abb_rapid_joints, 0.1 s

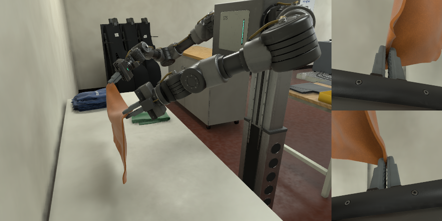R joints 41 43 -36 103 -43 -30 -19, 663 -231 1158, 75 44 -50, 43 25 86, 4. L joints 85 49 -111 107 -6 -28 4, 657 208 1154, 75 -43 -50, -44 25 -86, 7. Torso joints 941. Base. Camera 761 939 1446, -29 -89 -36, -95 32 -2
T_ROB_R: MoveAbsJ [40.6,42.7,-36.5,103.2,-42.8,-29.9,-18.8], vmax, fine, tool0;
T_ROB_R: g_MoveTo 4.3;
T_ROB_L: MoveAbsJ [84.6,49.1,-110.6,106.8,-5.9,-28.3,4.3], vmax, fine, tool0;
T_ROB_L: g_MoveTo 6.7;
Set_torso [941.2];
Set_base [0.0,0.0,0.0];

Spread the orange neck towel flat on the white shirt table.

T_ROB_R: MoveAbsJ [40.6,42.8,-36.5,103.2,-42.7,-29.9,-18.9], vmax, fine, tool0;
T_ROB_R: g_MoveTo 3.7;
T_ROB_L: MoveAbsJ [84.5,49.1,-110.6,106.8,-5.8,-28.3,4.3], vmax, fine, tool0;
T_ROB_L: g_MoveTo 6.9;
Set_base [-0.1,0.0,0.0];
